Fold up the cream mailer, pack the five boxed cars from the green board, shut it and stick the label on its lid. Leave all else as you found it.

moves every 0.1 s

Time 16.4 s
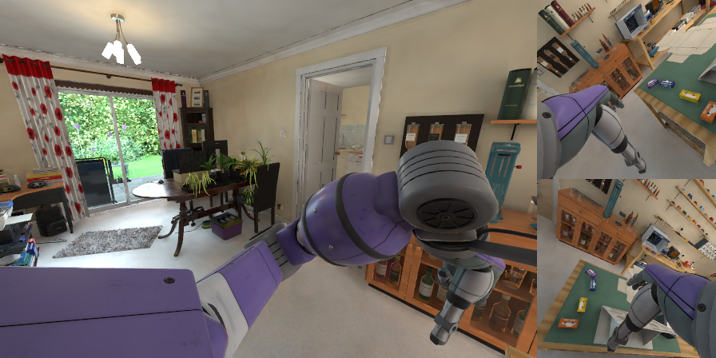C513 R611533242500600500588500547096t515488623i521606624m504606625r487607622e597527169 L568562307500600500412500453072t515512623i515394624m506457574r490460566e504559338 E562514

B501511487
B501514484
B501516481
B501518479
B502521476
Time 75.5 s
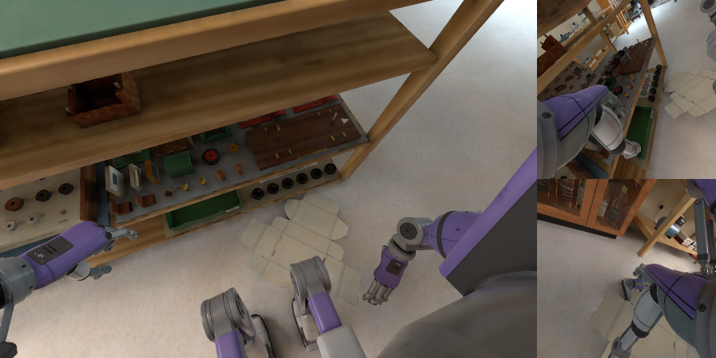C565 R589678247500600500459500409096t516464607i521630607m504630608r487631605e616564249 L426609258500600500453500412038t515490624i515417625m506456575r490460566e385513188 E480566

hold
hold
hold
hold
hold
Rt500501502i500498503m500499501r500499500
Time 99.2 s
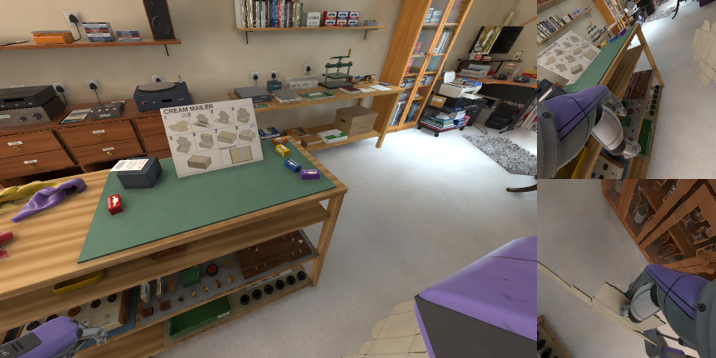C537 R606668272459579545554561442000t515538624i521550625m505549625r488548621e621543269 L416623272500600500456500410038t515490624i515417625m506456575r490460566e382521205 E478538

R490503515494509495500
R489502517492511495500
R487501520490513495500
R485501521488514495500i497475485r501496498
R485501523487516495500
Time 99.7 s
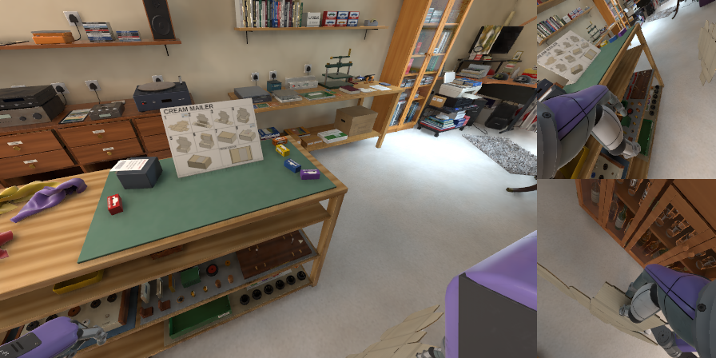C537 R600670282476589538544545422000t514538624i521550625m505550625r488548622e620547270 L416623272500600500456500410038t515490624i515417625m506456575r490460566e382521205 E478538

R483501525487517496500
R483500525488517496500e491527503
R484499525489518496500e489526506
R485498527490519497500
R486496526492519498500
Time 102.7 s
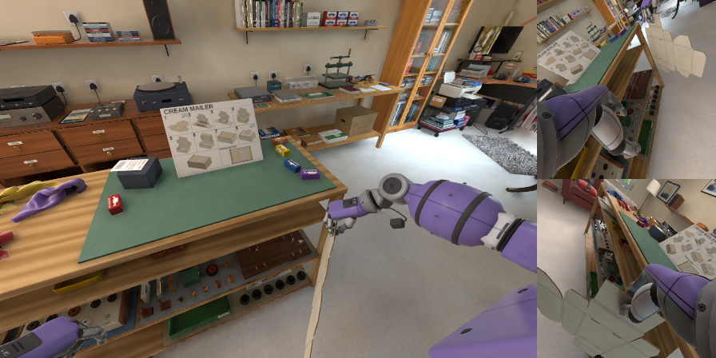C537 R552627350494600504404493529000t515539623i521551625m506550626r487549621e610563280 L416623272500600500456500410038t515490624i515417625m506456575r490460566e382522205 E478538

R478469507500522504500
R478468508501521504500
R477468508501521503500
R477468507501521504500
R483476505500516503500t506539477m499490494
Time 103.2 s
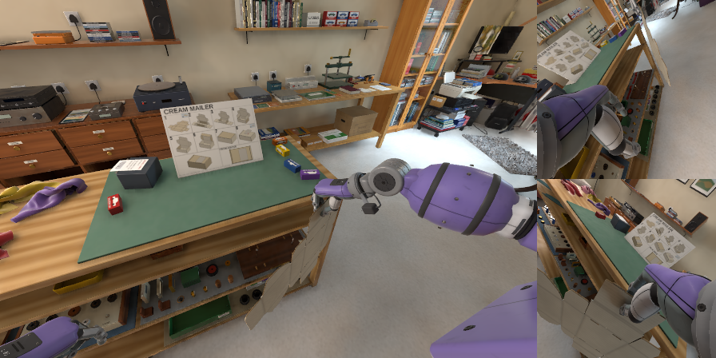C537 R539609354491599509424487564000t515539623i521551625m506550626r487549621e613555282 L416623272500600500456500410038t515490624i515417625m506456575r490460566e382522205 E478538

R493489503500507502500
R499498501500502501500
Ri497473485m502489494
hold
R498486499
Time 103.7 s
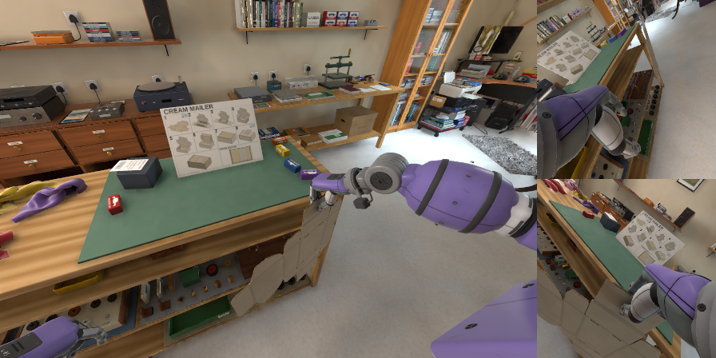C537 R537606355490599510429486569000t515539623i521551625m503549625r487548620e612556282 L416623272500600500456500410038t515490624i515417625m506456575r490460566e382522205 E478538

R494465498501501501500
R492451498501501502500
R493449497501501502500
R492447498
R492448498501501501500
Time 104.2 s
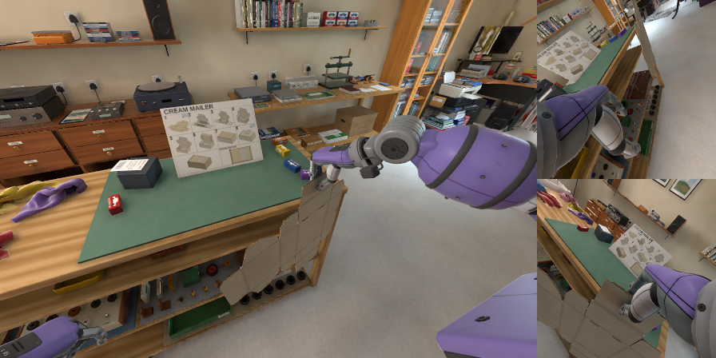C537 R534582354488599512430483569000t515539623i521551626m503549625r487548620e613549284 L416623272500600500456500410038t515490624i515417625m506456575r490460566e382522205 E478538

R492447498502501502500
R492447497
R492448497501501502500t505539477i497472484m502488493r501498499
R492448498501501502500
R492449498501501501500
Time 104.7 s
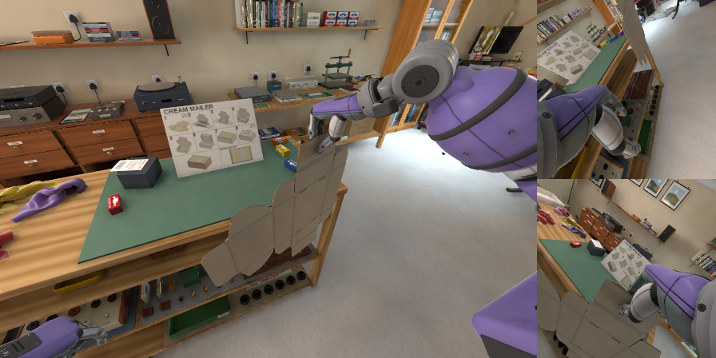C537 R529553353485598515432479570000t515539623i521551626m505550625r488549621e607548293 L416623272500600500456500410038t515490624i515417625m506456575r490460566e382522205 E478538

R492447498502501501500m500490494
R492448498502501501500
R492448498501501502500
R491449498501501502500m498491495
R490450500502501502500
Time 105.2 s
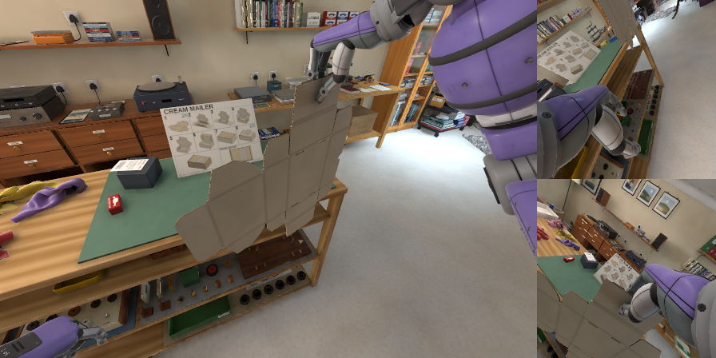C537 R525525352483597518434475571000t516539623i521551626m507550625r488549621e593540307 L416623272500600500456500410038t515490624i515417625m506456575r490460566e382522205 E478538

R485455505502500502500
R480460510502499503500
R475470516503499504500m499490494
R472481521503498504500
R471489524503498505500m500489494
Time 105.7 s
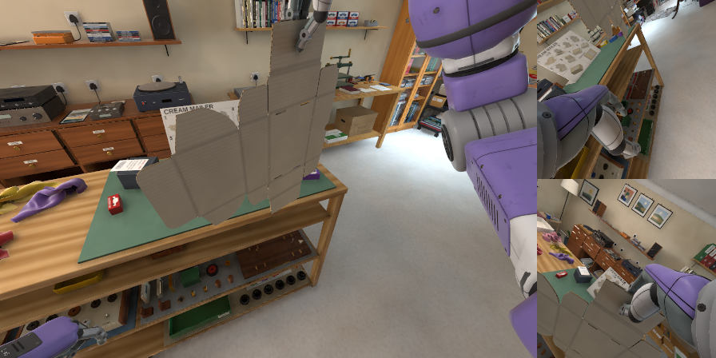C537 R513506358478595521434469569000t515539623i521551626m502549625r488549621e577529316 L416623272500600500456500410038t515490624i515417625m506456575r490460566e382522205 E478538

R471495525503498505500m503488493
R471499525502497504500
R471500525502497505500m503487492
R471502525503497505500
R472503525503498504500
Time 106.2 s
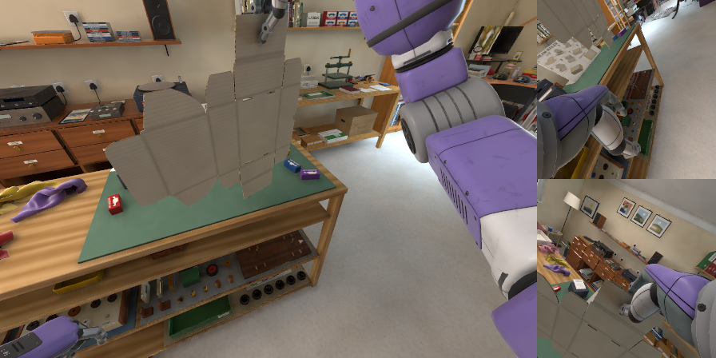C537 R497504372469592523433462564000t516539623i521551626m505550625r488549621e564528319 L416623272500600500456500410038t515490624i515417625m506456575r490460566e382522205 E478538

R472502525502498505500m500490494r500498499
R472501525502497505500
R471501526503497505500
R471501526503498505500m498491495
R474502523502498504500
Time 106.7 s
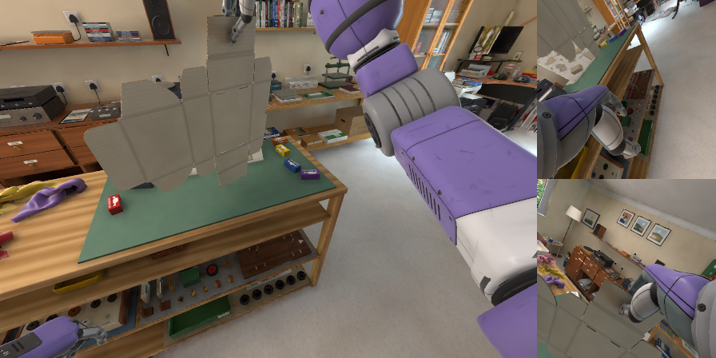C537 R480505386460589524433455559000t516539623i521551626m507550625r488549621e549525321 L416623272500600500456500410038t515490624i515417625m506456575r490460566e382522205 E478538

R477501520502498504500
R483500516502499503500t504538478i497472483m499489494
R488500511502499502500
R494500506
Rm503487493
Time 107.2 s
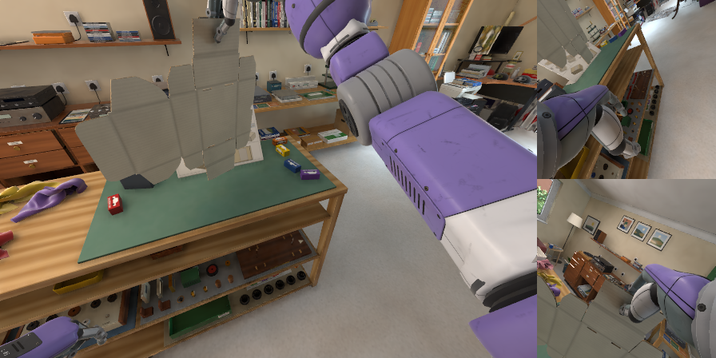C537 R472506394456587524433451556000t515539623i521551625m502549625r487549621e540521320 L416623272500600500456500410038t515490624i515417625m506456575r490460566e382522205 E478538

hold
hold
R501507504499500501500m501488493
R501513507
R501516505
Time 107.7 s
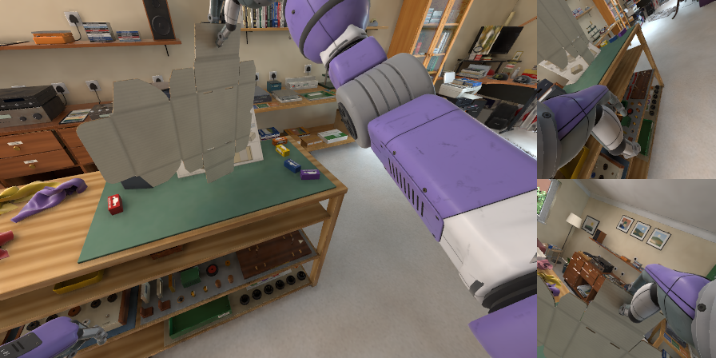C537 R472509395456586524434451556000t515539623i521551625m505550626r487549621e540522320 L416623272500600500456500410038t515490624i515417625m506456575r490460566e382522205 E478538

R502514500500500501500m500489494
R510514492501500502500e522525503
R519515484503499503500e534534503
R526515479504499504500m496491495e540538499
R529515475504499505500
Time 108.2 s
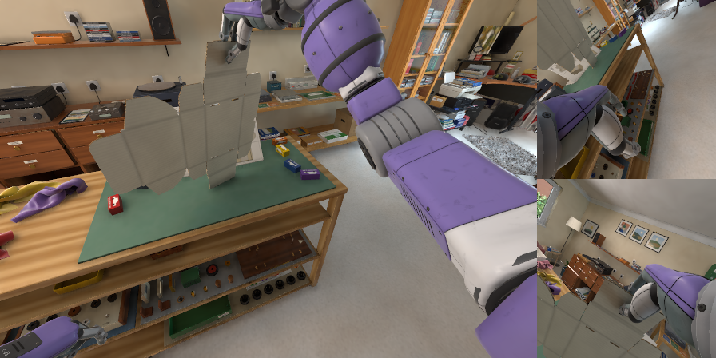C537 R479516390452583528436445554000t516539623i521550625m507550626r487549621e553538321 L415623272500600500456500410038t515490624i515417625m506456575r490460566e382522205 E478538

R529517475504499504500m498489494
R529519476504499504500m502487492
R530522477504498504500
R529523478504498504500
R528523479504499504500
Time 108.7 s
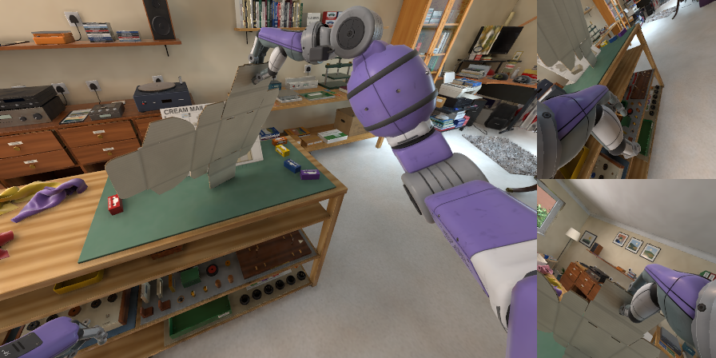C537 R495525376445576535440435547000t515539623i521550625m503550626r487550621e576556313 L415624272500600500456500410038t515490624i515417625m506456575r490460566e382522205 E478538

R528524479503499504500
R528526479504500503500
R527526480504500503500
R525528480504501503500
R524530480504503503500
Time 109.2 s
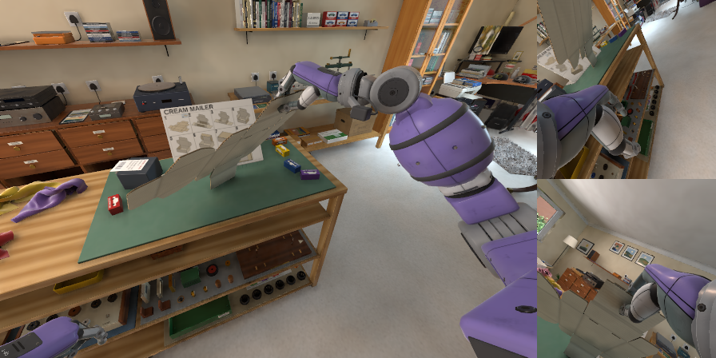C537 R510538365440568541446427541000t515539623i521550625m503550626r487550621e596567295 L415624272500600500456500410038t515490624i515417625m506456575r490460566e382522205 E478538

R522531479504503503500
R520529479504503503500
R518532479504504503500
R517534480504504503500
R515534480504505502500
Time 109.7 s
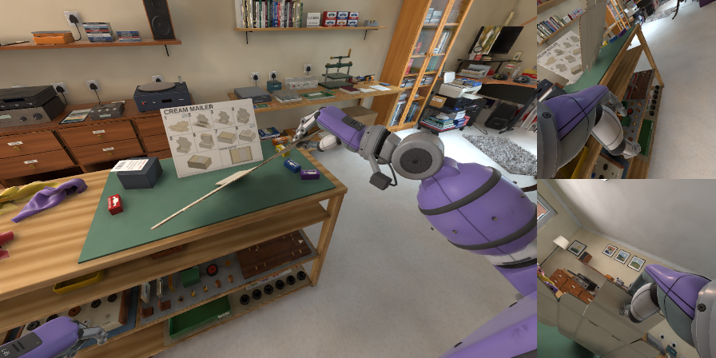C537 R521555353439561551453420538000t515539623i521550625m503550626r487550621e606578271 L415624272500600500456500410038t515490624i515417625m506456575r490460566e382522205 E478538

R511534479504505502500
R506536477505506503500
R502536477505507503500t504538478m502486491
R498534477505507503500
R495535476505507503500
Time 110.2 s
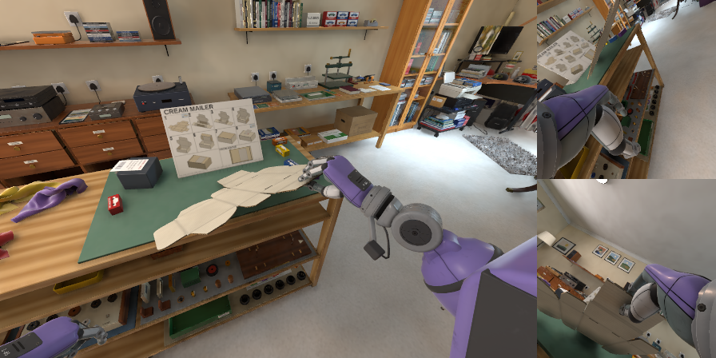C537 R523573341442552563462414535000t515539623i521550625m504550626r487550621e603589246 L415624272500600500456500410038t515490624i515417625m506456575r490460566e382522205 E478538

R492535477505507502500m501487492
R490534479505506502500
R489534480505506503500
R489532481504506502500
R493520487502504501500
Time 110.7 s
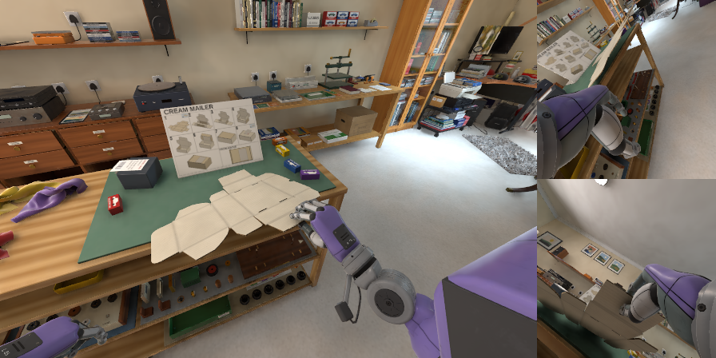C537 R518591330448542574470410531000t515539623i521550625m504550626r487550621e601590233 L415623272500600500456500410038t515490624i515417625m506456575r490460566e382522205 E478538

hold
hold
R500500501
R499502500500500500500
R493513494501503500500e493506496
